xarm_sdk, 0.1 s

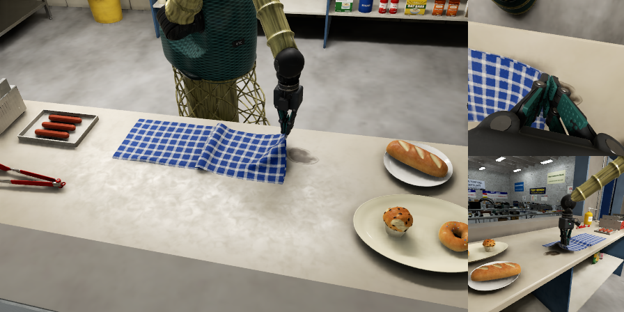R 796 -172 80, 0 -1 -100, 81 59 0, 2. Camera 1691 -840 940, -67 35 -66, 51 86 -6
arm.set_servo_cartesian([795.8, -172.3, 79.7, -179.8, 0.3, 126.1])
arm.set_gripper_position(19)

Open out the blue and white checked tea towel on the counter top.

arm.set_servo_cartesian([805.1, -131.5, 62.3, -180.3, 0.0, 131.8])
arm.set_gripper_position(0)
